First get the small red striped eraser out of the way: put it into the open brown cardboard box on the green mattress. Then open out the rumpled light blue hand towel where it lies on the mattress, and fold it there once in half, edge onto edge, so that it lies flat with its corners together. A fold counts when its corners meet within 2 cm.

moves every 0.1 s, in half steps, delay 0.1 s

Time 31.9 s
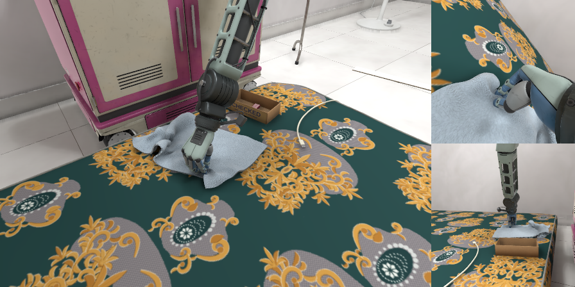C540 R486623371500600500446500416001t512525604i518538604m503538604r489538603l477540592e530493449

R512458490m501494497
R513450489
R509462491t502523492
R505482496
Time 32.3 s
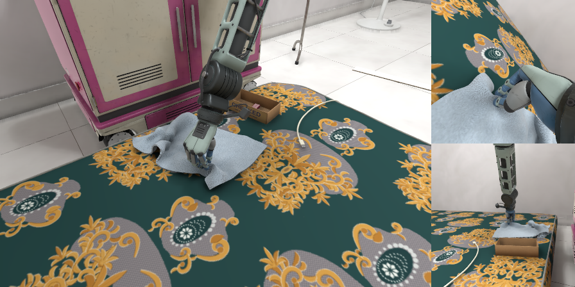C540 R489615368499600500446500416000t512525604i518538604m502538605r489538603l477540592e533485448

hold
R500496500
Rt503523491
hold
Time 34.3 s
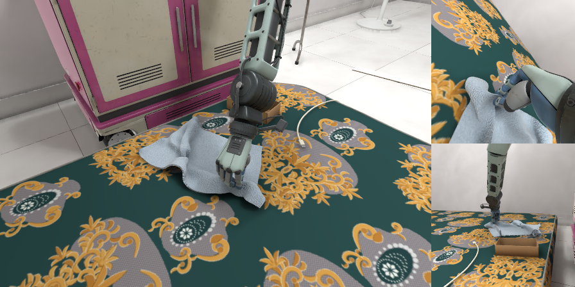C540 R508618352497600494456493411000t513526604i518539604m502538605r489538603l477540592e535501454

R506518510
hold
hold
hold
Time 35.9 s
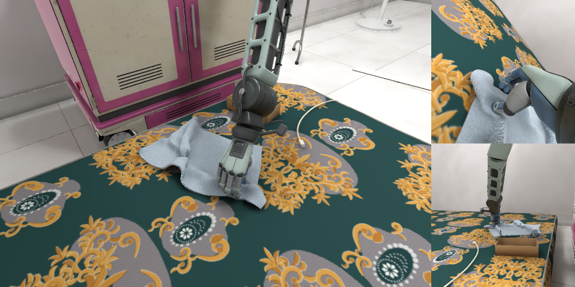C540 R509621354497600494456493411031t513518604i518561605m503561605r489561603l477562592e536501455

R508414520500492500500t500495500i500505500m500505500r500505500l500506500
R520428549503478499500
R528452576504466500500l500501500e540398492
R537470589506458501500e539420503
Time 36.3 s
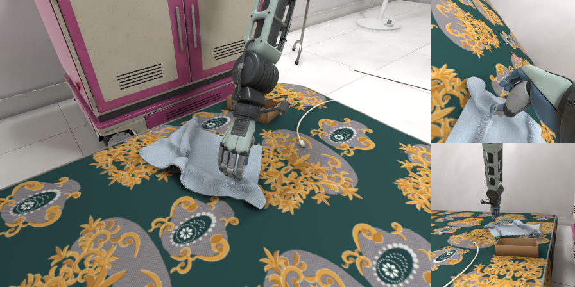C540 R511606361498600494465493406041t512512604i518566605m503567605r489566603l477569592e546478451

R539480597507456499500e535436507
R537480596505456498500
R537480598505454498500
R539482597505454498500
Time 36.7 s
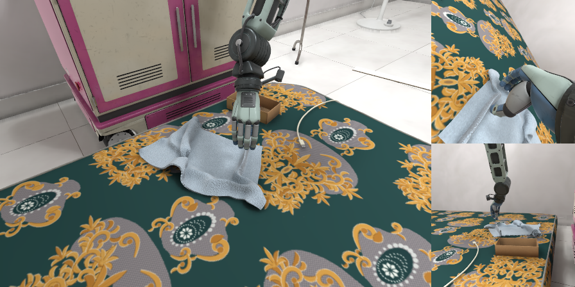C540 R520601382499600497498497400042t512512604i518567605m503567605r489567603l477569592e554465454

R527486573504466500500
R513492536503484499500
hold
hold
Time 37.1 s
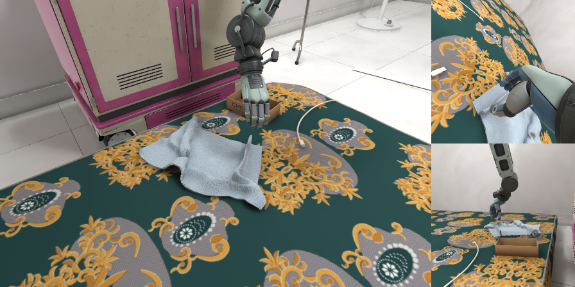C540 R525599395500600500518500402042t512512604i518567605m503567605r489567603l477568592e558462455

hold
hold
R500518500493524501500t500503500i500497500m500497500r500497500l500497500
R499538502488546501500t500506500i500498500m500499500
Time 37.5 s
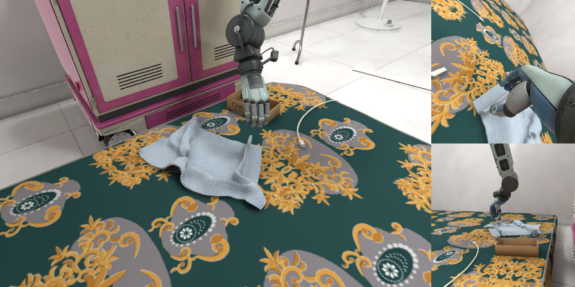C540 R524599394500600499515499401042t512512604i518567605m503567605r489567603l477568592e559464457

R500554504484554501500t500503500i500497500m500498500
R498560504484552501500t500506499i500497500
R503570504491534500500t501513498i500493499m500496500e539598550
R501574503496516500500t500498500i500500501m500499500e513592536
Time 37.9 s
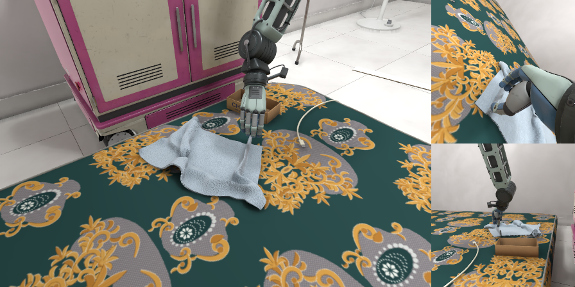C540 R524611395498599489479489403033t513518604i518563605m503565605r489564603l477566592e569482466

R501564503t500495501i500502501
R500544500
R500524500i500501500
Rm501500501
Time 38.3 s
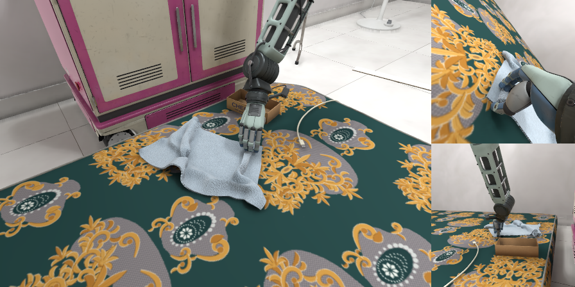C540 R524623394497599488475488404035t513516605i518563606m503563604r489564602l477566592e569493470

Rr501501500
Rm501501502
Rm501501502
R504506502
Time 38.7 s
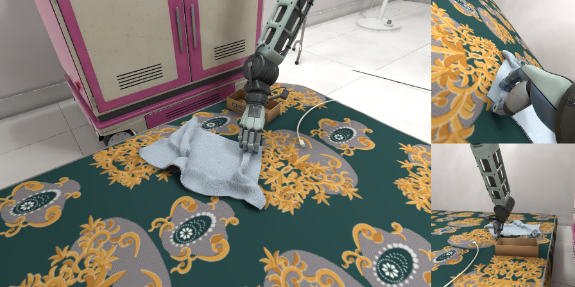C540 R524623394496599487475487404035t513515605i518563606m503563604r489564602l477566592e569493470

Rt500505500i500494500m501498502r500496500l500496500
R504504502m500496501r500495500
Rt500505500i500493500l500496500
Rt500505500i500493500m500496501r500495500l500495500
Rt500505500i500493500m501498501r500495500l500495500
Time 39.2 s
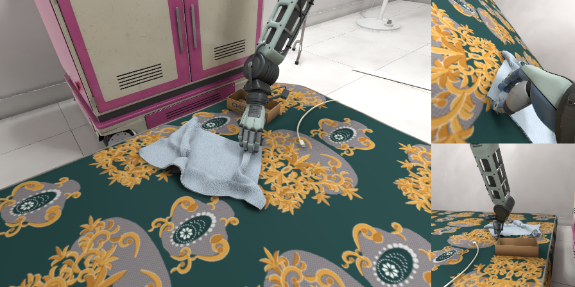C540 R524622394496599487475487404026t513520605i518557606m503562605r489562602l477561592e569493470

Rt500505500i500493500m501500501r500494500l500495500
Rt500505499i500493499m501501500r501494500l500495500
Rt500506499i500493499r500494499l500494500
Ri500493500r500493499l500494500
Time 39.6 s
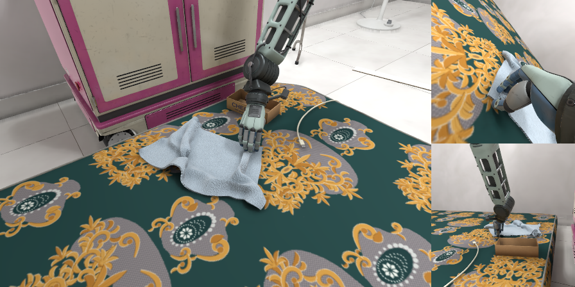C540 R524622394496599488475487404018t513524605i518548606m503561604r489559603l476555592e569493470

Rr500493499l501494500
Rt499504500i500494499r500499500l501494500
Rt499505500i500494498l500494500
Rt499506500l500494500
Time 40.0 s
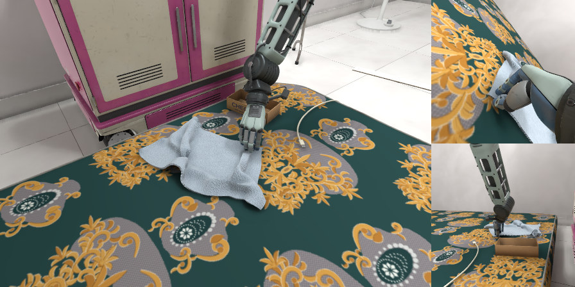C540 R524622394496599488475487404014t513525605i518543606m503561604r489557603l477548592e569493470

Rt500507499l500494500
R501506503t500509499l500495500
Rt501509497m501500501l500504500
Rt501517494i499493497m501498500r500498499
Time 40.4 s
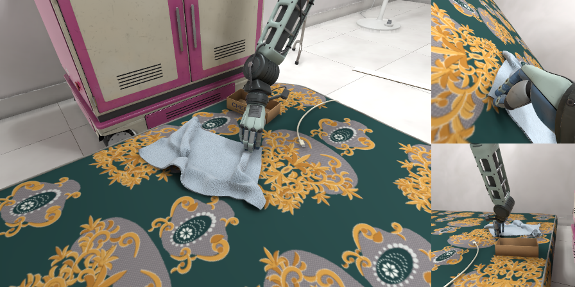C540 R524623394496599488475487404011t512527606i518541605m503561604r489558602l476541592e569493470

Rt502524490i498489495m501495500r500497499
Rt502524490i498488495
hold
Rt503518492
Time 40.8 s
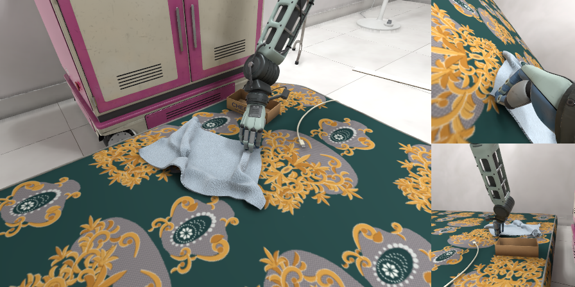C540 R525622394496599488475487404002t511535603i517538604m503561604r489556602l476547592e569493470

Rr500498500
hold
R501504503
R510496498r500498500
R520486492
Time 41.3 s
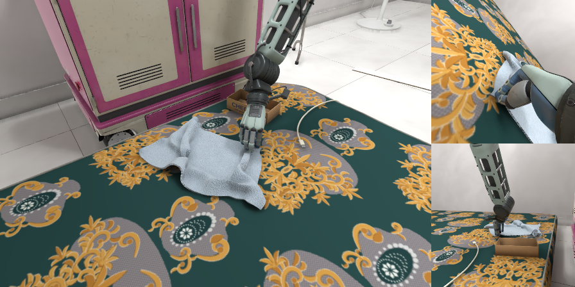C540 R525622394496599488475487404000t509536602i517537604m503560604r489554602l476547592e570492470

R526478489
R524474488i499492496m500497499r501498500l500499499
R515482492
Rt505513495i499492496r501498499
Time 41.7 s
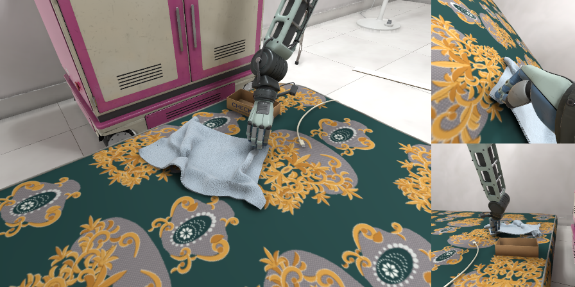C540 R530618392497599488475488404000t509540601i518536603m504557604r490553602l477546591e572488470

Rt505512495r500498499
hold
Rt505512495i499492496m500497500l500499500
hold
R513498493m500497499
R534498479500502500500
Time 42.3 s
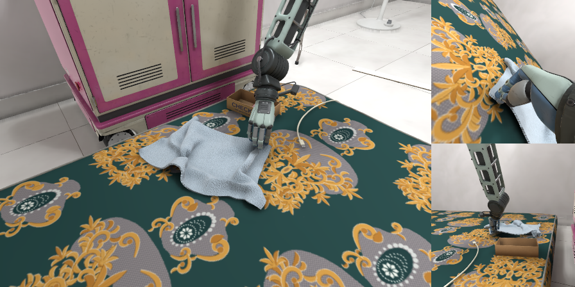C540 R531618391497599488475488404000t509541601i517536603m504557605r489552602l476545591e572488470

R550498470503504499500m500497499
R559498465504504497500
R562496465505506498500
R562496465505506498500
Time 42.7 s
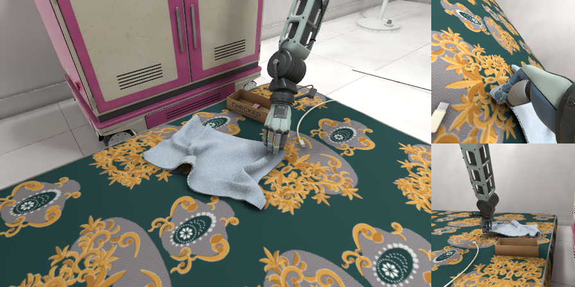C540 R543618384497600491472491405000t509541601i517536603m503557605r489552602l476545591e573490472

R563498465505506498500
R559498465505506498500
R555504468504506497500
R543516475
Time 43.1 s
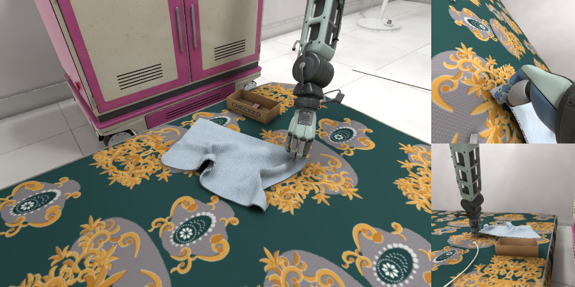C540 R556619377498600495467495406000t509541601i517536603m503557605r489552602l476545591e573495475

R530518482
R513508493
R503500499
hold
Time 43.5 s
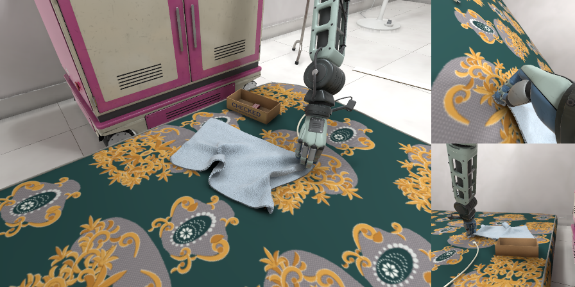C540 R560621375498600495467495406000t509541601i517536603m503557605r489551601l476545591e572501476

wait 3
Rt505509496i499494497r500501501l500501501
Rt504497500i501506501m500500499r500504501l499508501
Rt504482503i501517503m500503501r500508501l500514501
Rt505478503i500523502m500504501r500509501l500513500
Rt505477503i501518502m500504501r500508501
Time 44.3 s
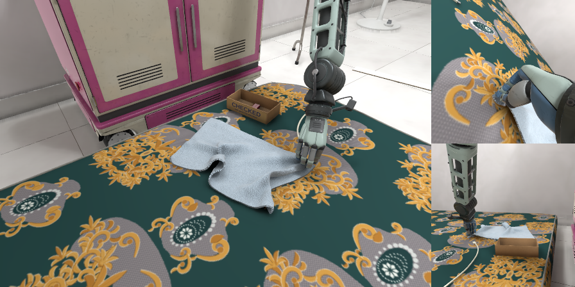C540 R560621375498600495467495406005t510534603i517544605m503558605r489556602l476555593e572501476

Rt501488501i501511500m500502500r500506500l501506499
Rt500496500r500502500
hold
Rt500501500i500501500r500499500
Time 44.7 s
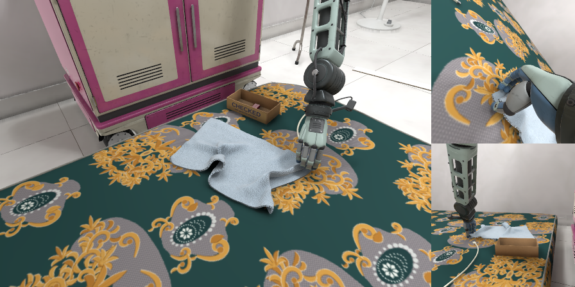C540 R560621375498600495467495406030t513517604i518560606m503561605r489562602l477563592e572501476

Rr500499500
R498472499t500497500i500503500m500503500r500502500l500503500
R497428501t500497500
R479410509500502500500t500501500i499500500m500499500r500499500l500499500
R444428525503504499500t500502500i500498500l500498500
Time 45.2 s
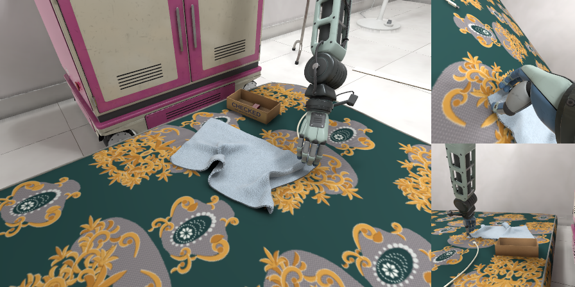C540 R559612375498600494467494406035t513516604i518563606m503563605r489564602l477565592e576487474

R416458539
R406478546503504499500
R401490547
R398492548503504499500
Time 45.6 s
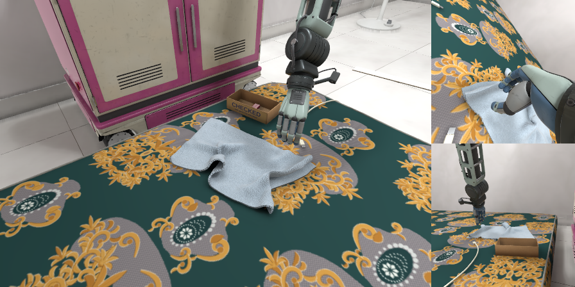C540 R541604383499600496464496407030t513518604i518560606m503561605r489561602l477563592e571471465

R401494547503504499500e456468463
R399494546503504499500
R401494547503504499500
R398490548503504499500
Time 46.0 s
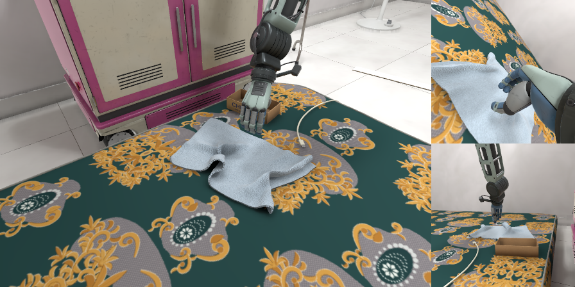C540 R520603394499600498462498408030t513518604i518560606m503561605r489561602l477563592e560464457

R401492547503504499500
R399492546503504499500
R422494536503504499500
R460496520
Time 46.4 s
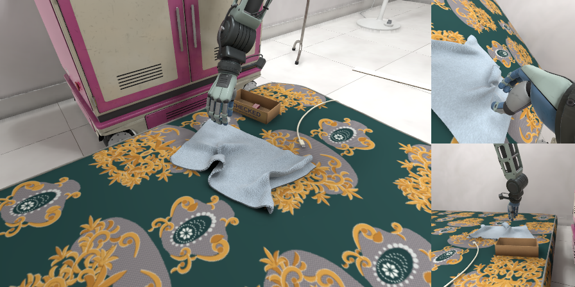C540 R498601404500600500459500409030t513518604i518560606m503561605r489561602l477563592e547461450

hold
R500500500
hold
R500500496500486500500t500493500i500507500m500507500r500507500l500506500
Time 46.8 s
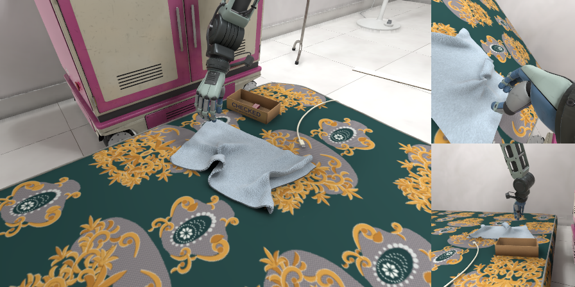C540 R496601405500600500458500409030t513518604i518560606m503561605r489561602l477563592e547461450

R501502485500460500500
R502504479500442500500e453508482
R502506479500436500500l500502500
R502508479500436500500l500501500
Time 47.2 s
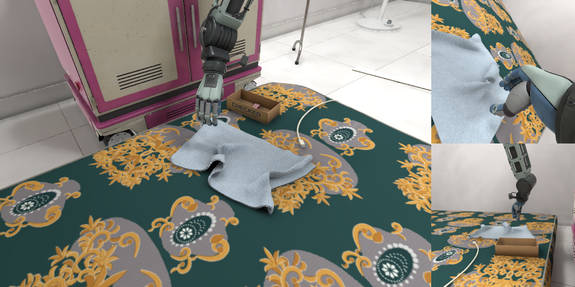C540 R497602402500600500488500401043t513512604i518567606m503567605r489568602l477569592e538462447

R500506478500436500500
R501504476498436499500
R501504476498436499500
R502506479500438500500e467528494
